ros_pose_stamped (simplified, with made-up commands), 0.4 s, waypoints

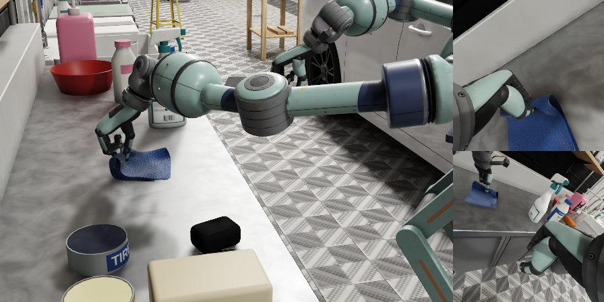R 528 -45 1024, 0 9 -100, 99 15 1, 19, tips 15 23 124, 15 71 125, 7 43 74, -10 40 66. L 769 306 930, -2 -14 -99, -70 -70 11, 0, tips 12 -36 124, 17 -51 125, 7 -44 66, -10 -41 59. Camera -75 1180 1419, 50 -78 -37, -85 -53 -1
right_pose: {position: {x: 0.5280, y: -0.0453, z: 1.0245}, orientation: {x: -0.652, y: -0.757, z: -0.034, w: 0.031}}
right_gripper: {position: 0.0194}
right_thumb: {thumb_x: 0.0146, thumb_y: 0.0227, thumb_z: 0.1242}
right_index: {index_x: 0.0146, index_y: 0.0708, index_z: 0.1248}
right_middle: {middle_x: 0.0065, middle_y: 0.0434, middle_z: 0.0736}
right_ring: {ring_x: -0.0099, ring_y: 0.0399, ring_z: 0.0661}
left_pose: {position: {x: 0.7693, y: 0.3063, z: 0.9303}, orientation: {x: 0.922, y: -0.380, z: 0.019, w: 0.070}}
left_gripper: {position: 0.0000}
left_thumb: {thumb_x: 0.0122, thumb_y: -0.0361, thumb_z: 0.1236}
left_index: {index_x: 0.0171, index_y: -0.0515, index_z: 0.1251}
left_middle: {middle_x: 0.0065, middle_y: -0.0441, middle_z: 0.0665}
left_ring: {ring_x: -0.0099, ring_y: -0.0414, ring_z: 0.0594}

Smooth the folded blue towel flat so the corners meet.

right_pose: {position: {x: 0.5279, y: -0.0451, z: 1.0246}, orientation: {x: -0.652, y: -0.757, z: -0.034, w: 0.031}}
right_gripper: {position: 0.0190}
right_thumb: {thumb_x: 0.0145, thumb_y: 0.0225, thumb_z: 0.1242}
right_index: {index_x: 0.0144, index_y: 0.0705, index_z: 0.1248}
right_middle: {middle_x: 0.0065, middle_y: 0.0428, middle_z: 0.0730}
right_ring: {ring_x: -0.0100, ring_y: 0.0399, ring_z: 0.0661}
left_pose: {position: {x: 0.7835, y: 0.3200, z: 0.9470}, orientation: {x: 0.922, y: -0.384, z: 0.041, w: 0.020}}
left_gripper: {position: 0.0204}
left_thumb: {thumb_x: 0.0149, thumb_y: -0.0226, thumb_z: 0.1241}
left_index: {index_x: 0.0145, index_y: -0.0714, index_z: 0.1253}
left_middle: {middle_x: 0.0066, middle_y: -0.0437, middle_z: 0.0746}
left_ring: {ring_x: -0.0099, ring_y: -0.0399, ring_z: 0.0664}
